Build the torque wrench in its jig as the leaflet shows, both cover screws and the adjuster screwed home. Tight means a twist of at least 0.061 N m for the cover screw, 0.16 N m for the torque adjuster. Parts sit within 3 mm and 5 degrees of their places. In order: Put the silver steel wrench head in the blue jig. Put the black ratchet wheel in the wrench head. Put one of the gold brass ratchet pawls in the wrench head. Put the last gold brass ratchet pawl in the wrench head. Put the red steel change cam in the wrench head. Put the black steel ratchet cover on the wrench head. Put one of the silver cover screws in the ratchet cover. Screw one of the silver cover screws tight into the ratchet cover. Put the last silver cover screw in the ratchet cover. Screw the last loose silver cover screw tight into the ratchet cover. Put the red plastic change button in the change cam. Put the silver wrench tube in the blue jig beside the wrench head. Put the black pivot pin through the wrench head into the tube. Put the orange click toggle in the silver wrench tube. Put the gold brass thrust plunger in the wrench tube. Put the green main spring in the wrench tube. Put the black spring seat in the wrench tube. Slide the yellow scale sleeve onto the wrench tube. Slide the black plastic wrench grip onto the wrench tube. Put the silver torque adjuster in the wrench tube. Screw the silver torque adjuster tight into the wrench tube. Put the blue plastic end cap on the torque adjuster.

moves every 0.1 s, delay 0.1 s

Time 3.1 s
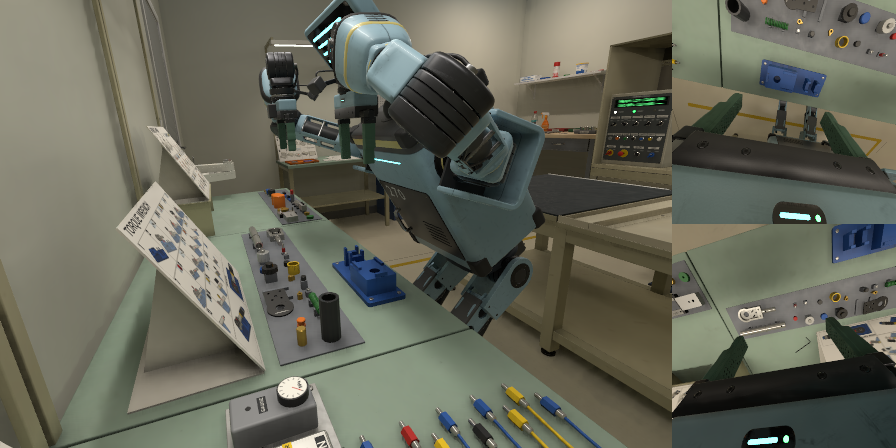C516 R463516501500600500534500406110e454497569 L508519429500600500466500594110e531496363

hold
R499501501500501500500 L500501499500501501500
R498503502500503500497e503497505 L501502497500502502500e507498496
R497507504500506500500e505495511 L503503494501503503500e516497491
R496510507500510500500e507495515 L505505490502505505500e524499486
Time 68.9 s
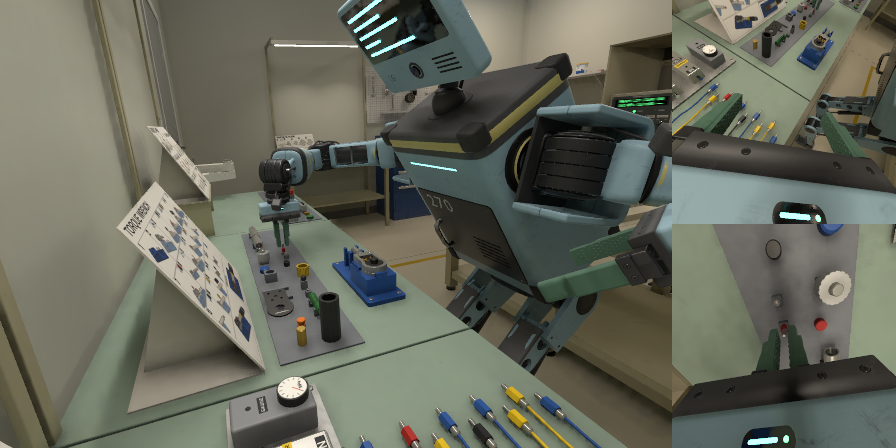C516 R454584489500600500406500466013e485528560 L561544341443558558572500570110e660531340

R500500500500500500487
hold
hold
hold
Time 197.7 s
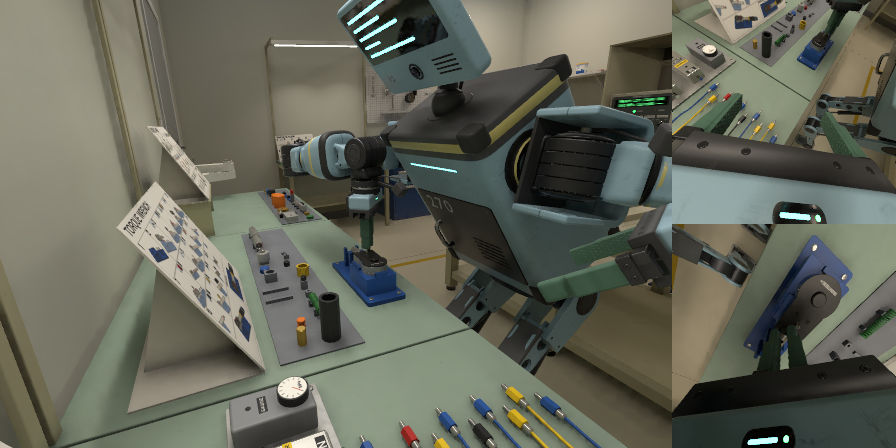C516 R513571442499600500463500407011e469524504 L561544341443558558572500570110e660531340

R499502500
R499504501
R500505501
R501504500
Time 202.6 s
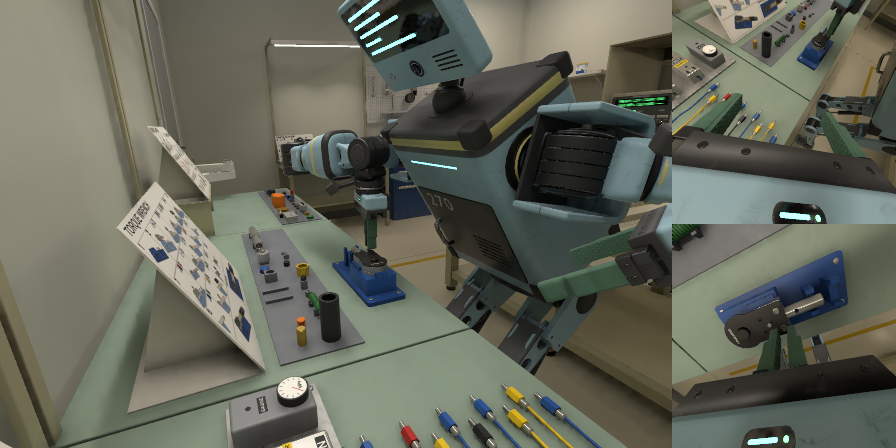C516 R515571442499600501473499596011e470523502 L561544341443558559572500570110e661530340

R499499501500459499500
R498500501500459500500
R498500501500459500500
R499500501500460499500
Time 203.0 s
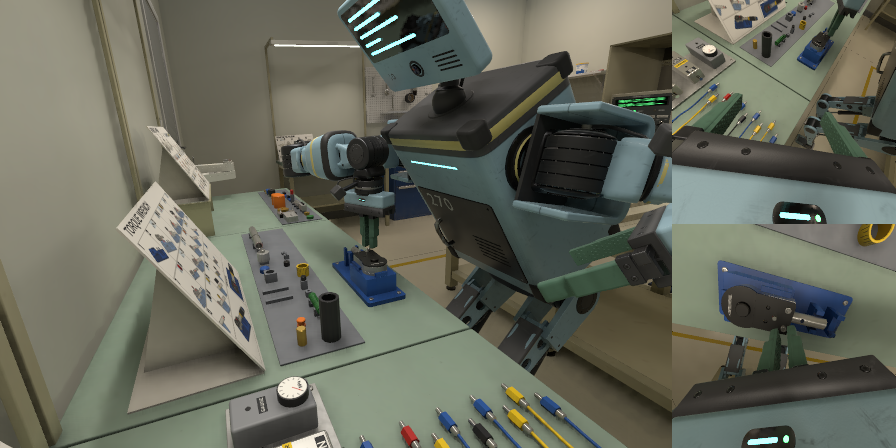C516 R515571442499600501422499562011e470524503 L561544341443558558572500570110e661530340

R499500501500460499500
R498501501500459500500e500499501
R498501500500459500500e499498501
R499500500500459500500
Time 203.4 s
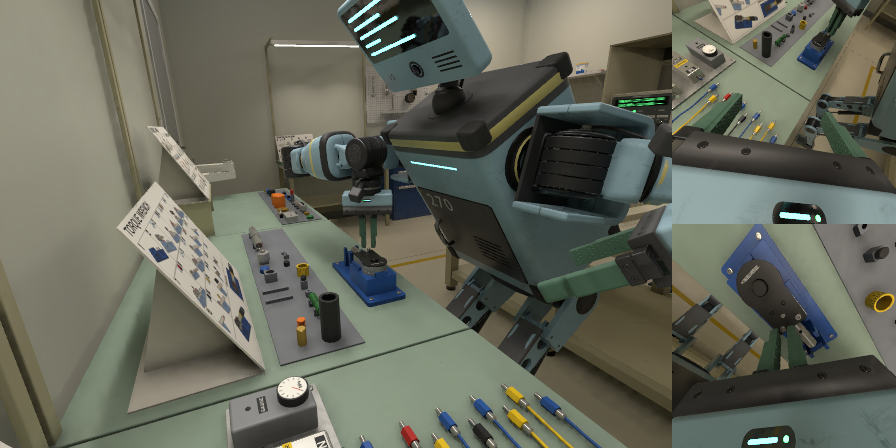C516 R514571442500600501400499504011e470525504 L561544341443558558572500570110e660530340

R499499500500459500500
R498500500500459500500
R498501499501460499500
R499500499501460499500
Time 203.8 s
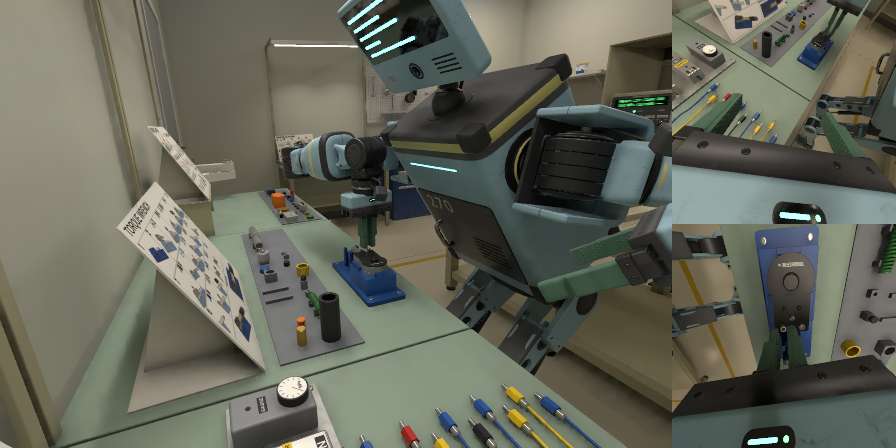C516 R513571442499600501417500445011e469525504 L561544341443558558572500570110e660531340

R499500499500461500500e500499500
R499500499500468500500e500498501
R500500499500477500500e500499500
R500500499500487500500
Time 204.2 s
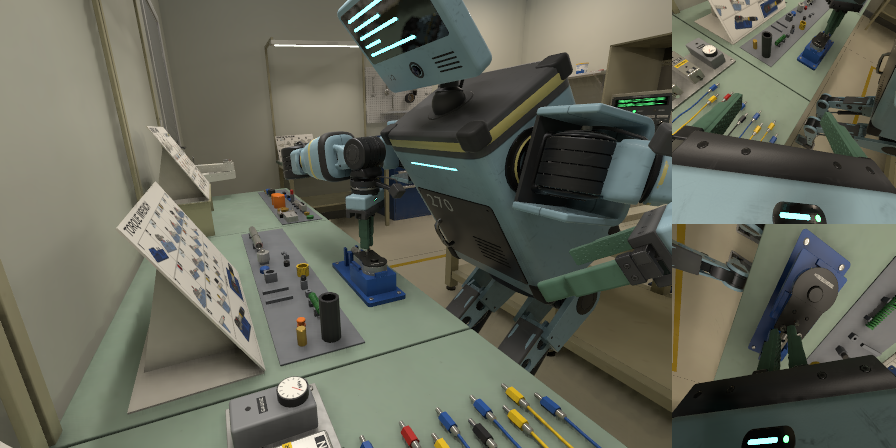C516 R513571442499600501456501410011e470526504 L561544341443558558572500570110e660531340

R500500500
hold
hold
R500502500
R500503500
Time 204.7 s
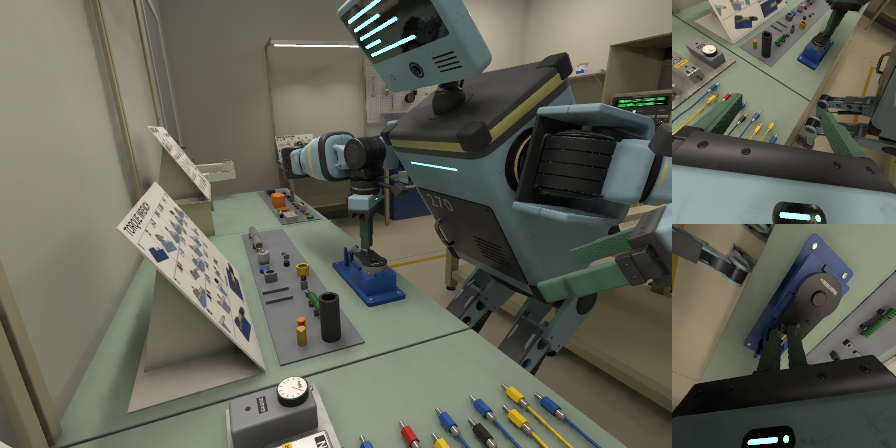C516 R513571442499600501463501407011e470526504 L561544341443558558572500570110e660531340

R500504500
R500504500
hold
R500501500
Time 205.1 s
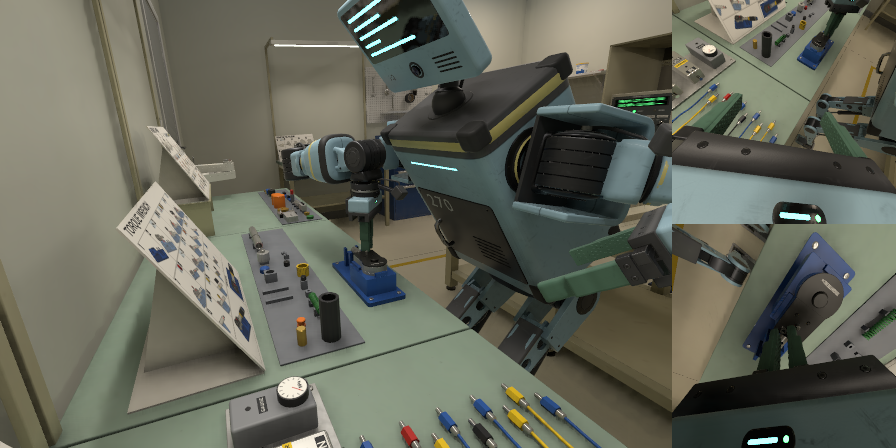C516 R513572442499600501463501407011e470527504 L561544341443558558572500570110e660531340

R500501500
hold
hold
R500500500500500500489
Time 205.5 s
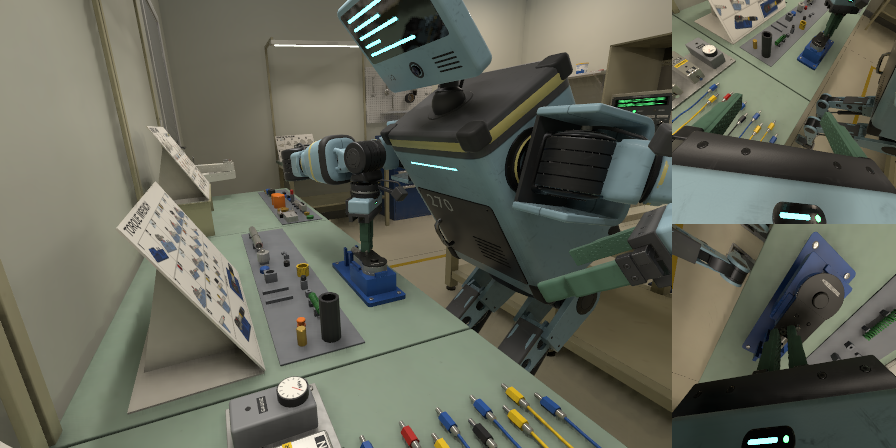C516 R513573442499600501463501407011e470527504 L561544341443558558572500570110e660531340

hold
hold
hold
R500500500500502500500
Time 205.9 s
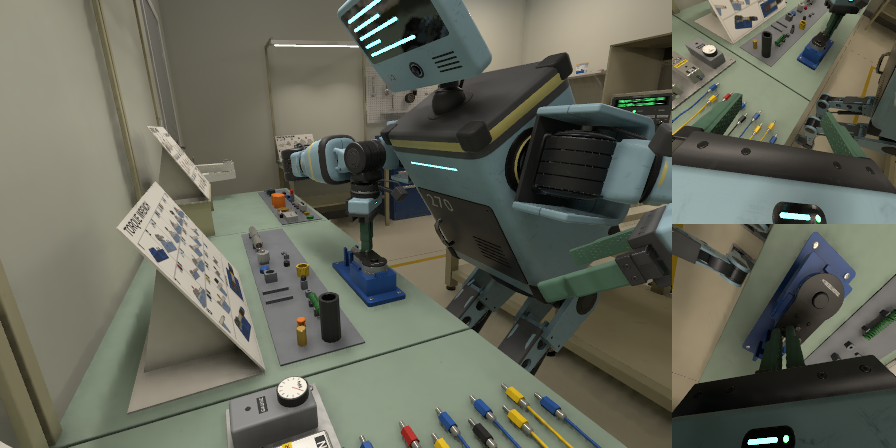C516 R513573442499600501463501407007e470527504 L561544341443558558572500570110e660531340

R500500500500510500500
R501500501500520500500
R501500501500531500500
R501500502500540500500
